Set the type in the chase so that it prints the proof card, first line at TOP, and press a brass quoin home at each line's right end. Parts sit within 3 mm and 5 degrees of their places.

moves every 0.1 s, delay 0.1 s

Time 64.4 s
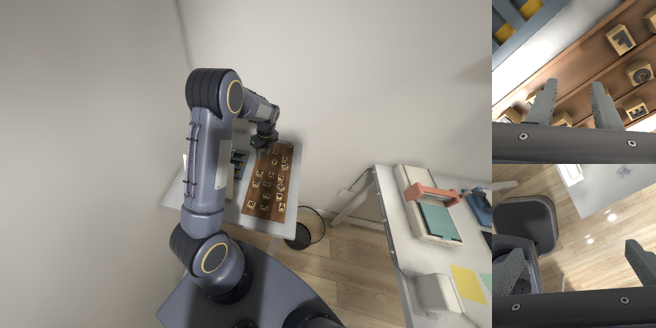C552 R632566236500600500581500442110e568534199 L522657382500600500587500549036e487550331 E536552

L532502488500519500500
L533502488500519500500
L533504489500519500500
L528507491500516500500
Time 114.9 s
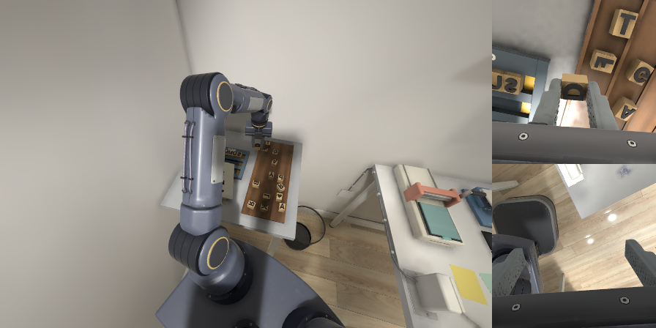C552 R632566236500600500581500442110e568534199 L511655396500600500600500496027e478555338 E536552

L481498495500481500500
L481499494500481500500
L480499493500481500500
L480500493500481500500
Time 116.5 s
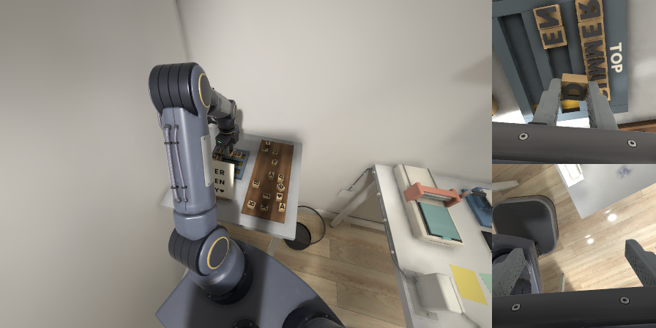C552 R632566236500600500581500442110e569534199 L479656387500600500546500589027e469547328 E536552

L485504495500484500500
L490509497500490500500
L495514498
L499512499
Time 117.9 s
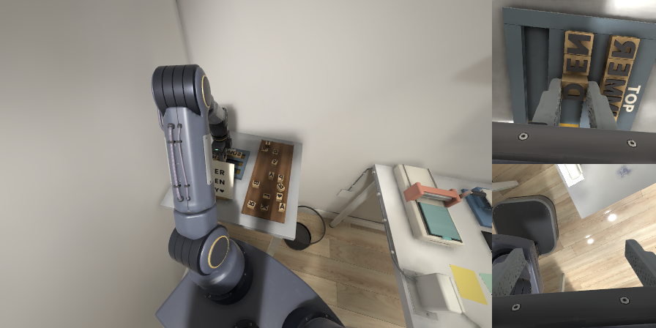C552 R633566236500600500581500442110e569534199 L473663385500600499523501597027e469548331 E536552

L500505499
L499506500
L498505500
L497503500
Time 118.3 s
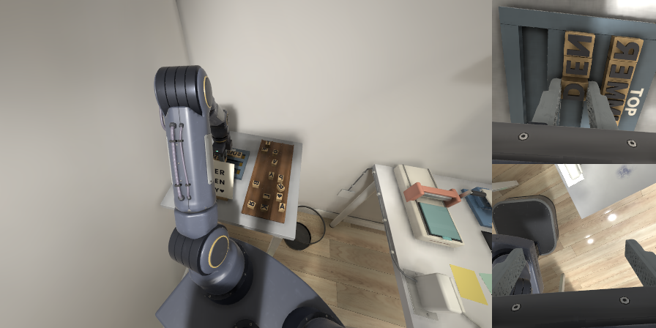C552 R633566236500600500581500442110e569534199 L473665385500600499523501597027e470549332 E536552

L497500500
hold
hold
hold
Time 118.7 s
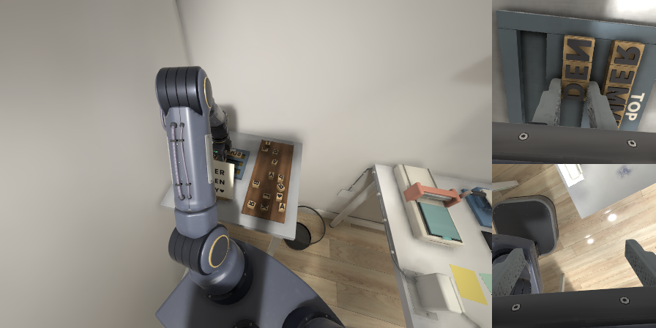C552 R633566236500600500581500442110e569534199 L472666385500600499523501597027e469550333 E536552

L499499499501500500514
L499499499501500500509
hold
hold
hold
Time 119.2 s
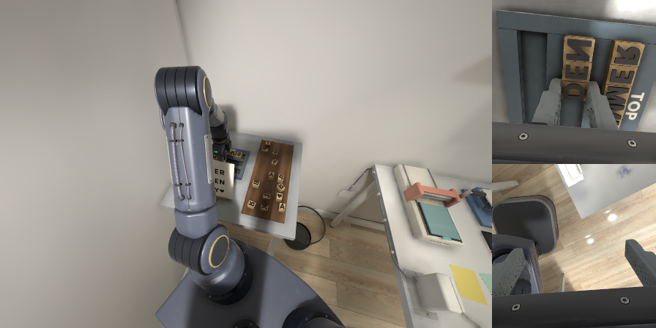C552 R632566236500600500581500442110e569534199 L472666385500600500523500597027e469550332 E536552

hold
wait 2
L499496500
L500492499e495497496
L503485498500502500500
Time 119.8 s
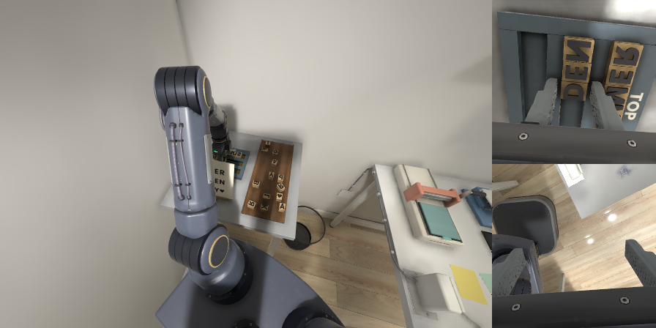C552 R633566236500600500581500442110e569534199 L472665385500600500523500597036e469549332 E536552

L508481497500505500500
L519483495500511500500
L527490492500516500500
L531494489500519500500
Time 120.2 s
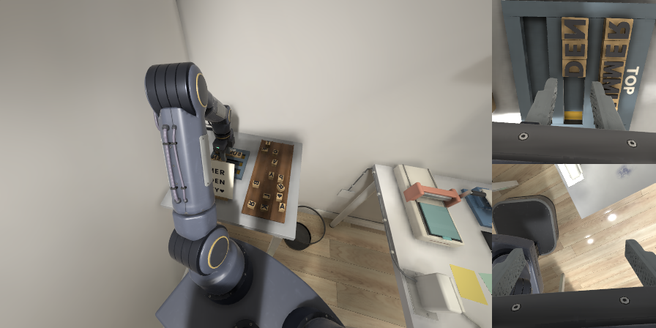C552 R633566236500600500581500442110e569534199 L479658384500600500537500593036e469546328 E536552

L530496487500519500500
L528497485500519500500
L526498485500519500500
L523498484500520500500
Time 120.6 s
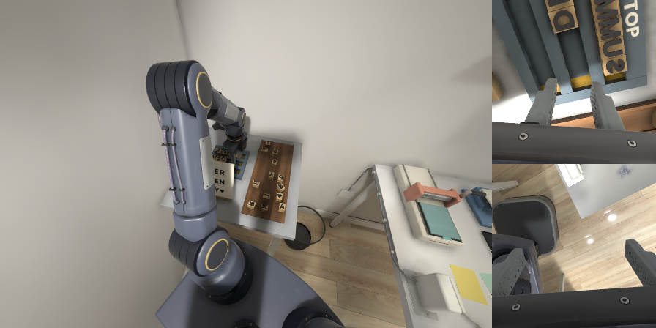C552 R632566236500600500581500442110e569534199 L491657378500600500561500579036e471544325 E536552

L522498483500520500500
L519498482499519500500
L518498481499519500500
L515499479500519499500
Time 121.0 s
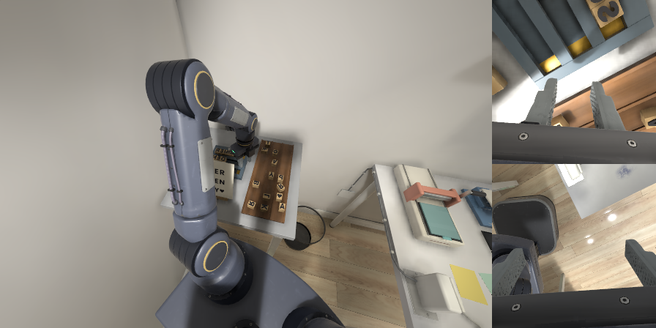C552 R632566236500600500581500442110e569534199 L499657372499600500579501562036e472543324 E536552

L514499478500519499500
L512499476500519500500
L511500475500519500500
L509500475500519500500
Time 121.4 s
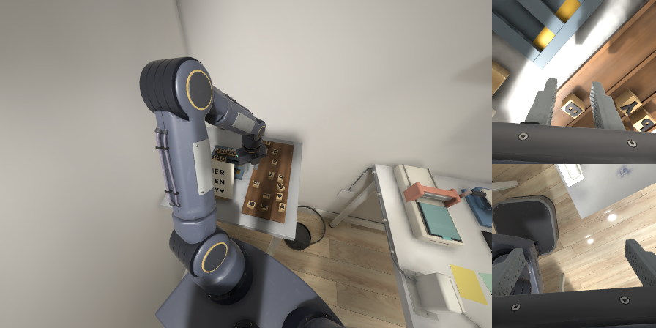C552 R633566236500600500581500442110e569534199 L505657363500600500593500537036e471542321 E536552

L507500475500519500500
L505500474500520500500
L503500474500519500500
L500501472499519500500
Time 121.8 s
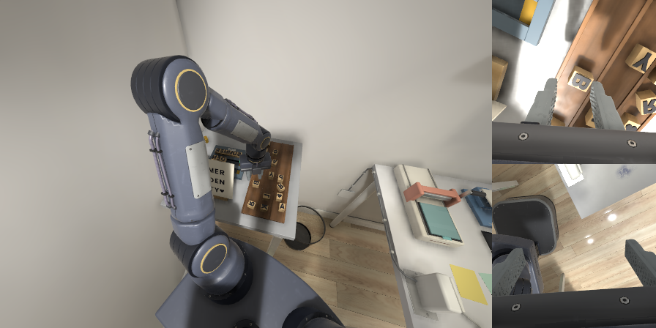C552 R632566236500600500581500442110e569534199 L508657352500600500600500509036e470540318 E536552

L498501470499519500500
L497501469500519500500
L496501467500519500500
L494501468500518500500
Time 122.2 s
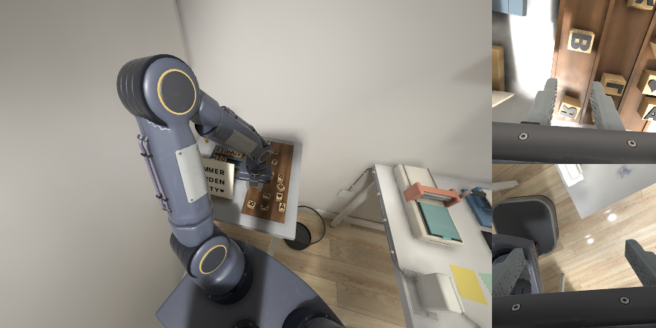C552 R633566236500600500581500442110e569534199 L507658340500600500598500481036e467538314 E536552

L493502471500516500500
L495505478500512500500
L496508485500508500500
L497509493499504500500
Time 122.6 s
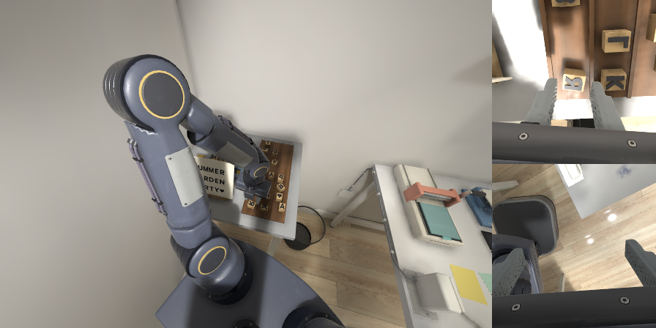C552 R633566236500600500581500442110e569534200 L506659329500600501592501461036e464537310 E536552

L498507498
L499504500
hold
hold
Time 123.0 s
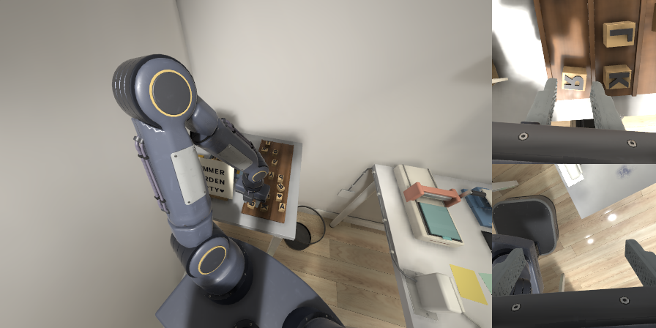C552 R633566236500600500581500442110e569534199 L505662328499600500591500459036e466537312 E536552

hold
L500500501
L500502502
L500505501
L499507500
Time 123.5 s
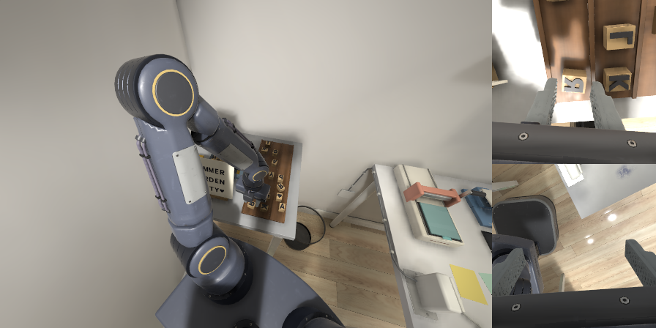C552 R633566236500600500581500442110e569534199 L505663329500600500591500459036e467537313 E536552

L499508499
L499508500
L499505500
hold
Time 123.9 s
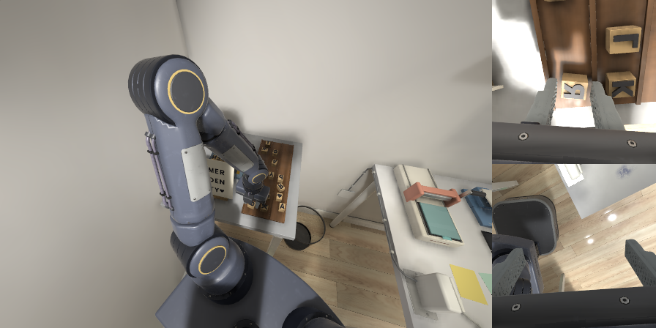C552 R633566236500600500581500442110e569534199 L505666329499600499591500459036e470539315 E536552

hold
L499500499500500500487
hold
hold
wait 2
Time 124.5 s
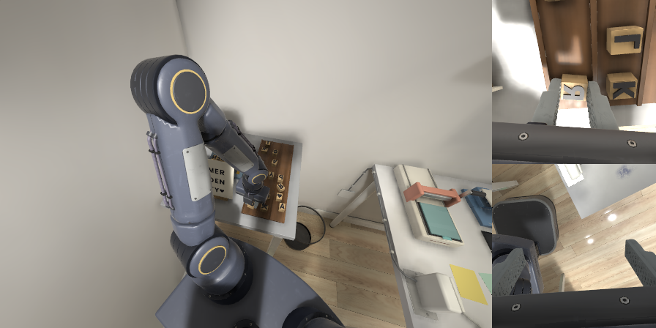C552 R633566236500600500581500442110e569534199 L505666329499600499591500459027e470539316 E536552

hold
L500499499500500499495
hold
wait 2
L499496500
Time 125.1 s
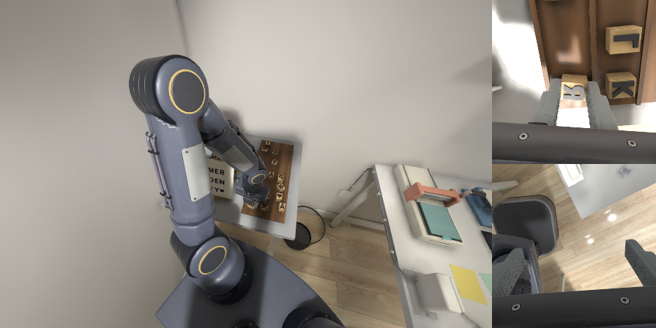C552 R633566236500600500581500442110e569534199 L505666329500600499591500459027e470539316 E536552

L499491500
L499483500
L500478502500499500500
L504481512500493500500
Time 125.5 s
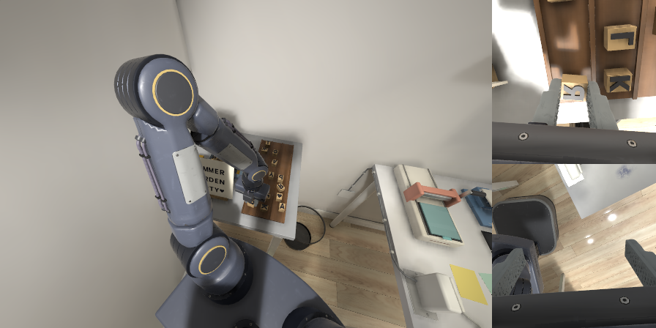C552 R633566236500600500581500442110e569534199 L505661329500600500591500459027e466538313 E536552

L507487524500486501500
L508492531500482501500
L507496530500482500500
L505497529501482500500
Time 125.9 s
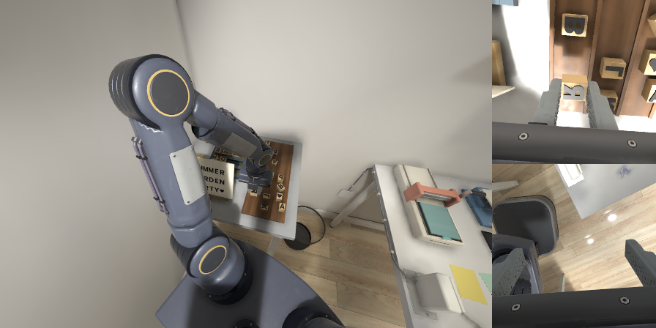C552 R633566236500600500581500442110e569534199 L508656339499600499598500478027e465537312 E536552

L504497529501481500500
L502498526500481500500
L501498526500481499500
L499499525501481500500
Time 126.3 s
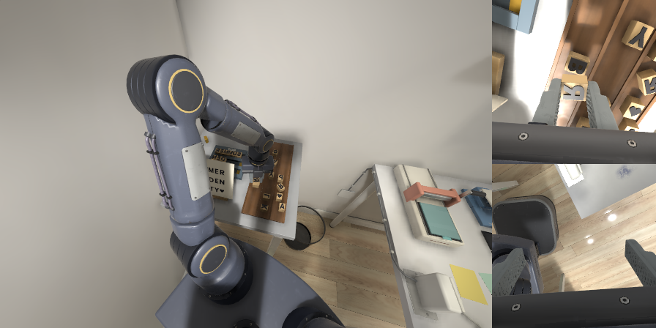C552 R633566236500600500581500442110e569534199 L510655352500600499600500509027e470539317 E536552

L497499524501482500500
L494499524501482500500
L492499522500482500500
L491499521500481500500
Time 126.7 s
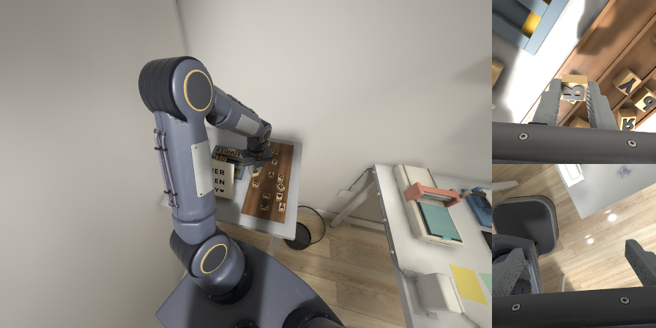C552 R632566236500600500581500442110e569534199 L508655361500600500595500532027e472541319 E536552

L490499521501481500500
L488499520501481500500
L486500518500482500500
L485500517500482500500
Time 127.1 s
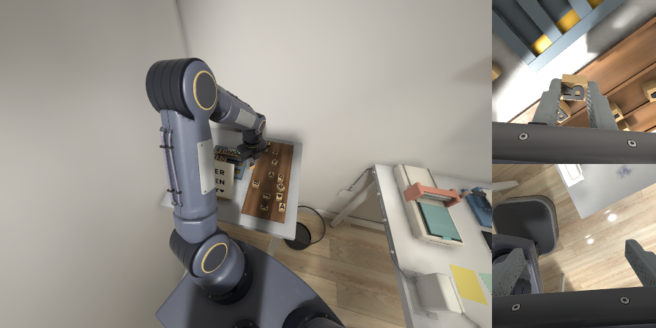C552 R632566236500600500581500442110e569534199 L504655370500600500582500557027e473542322 E536552

L483500516500482500500
L481500515501481500500
L479500514501481500500
L478500513500482500500
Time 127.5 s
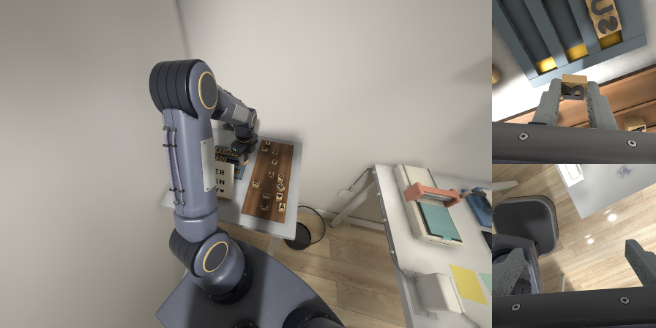C552 R632566236500600500581500442110e569534199 L497655376500600500564500577027e473543324 E536552

L477500513500482500500
L474501512500482500500
L473502511500482500500
L471504509500483500500
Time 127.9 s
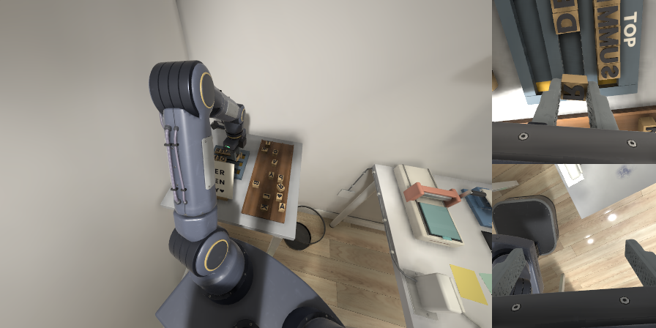C552 R632566236500600500581500442110e569534199 L487656382500600500542500591027e472545326 E536552

L474505507501485500500
L483509503501490500500
L494513500e498506508
L499512499
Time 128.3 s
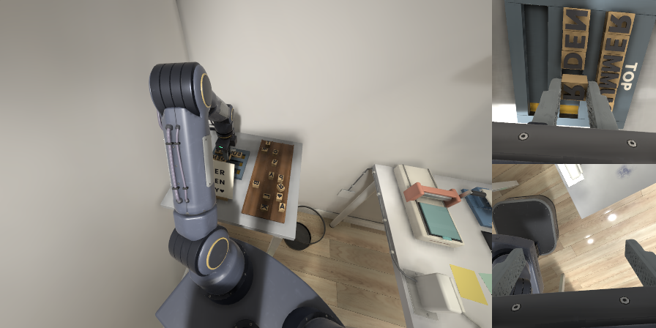C552 R633566236500600500581500442110e569534199 L478660384500600500524500597027e470547329 E536552

L500508499500500500500
hold
hold
hold
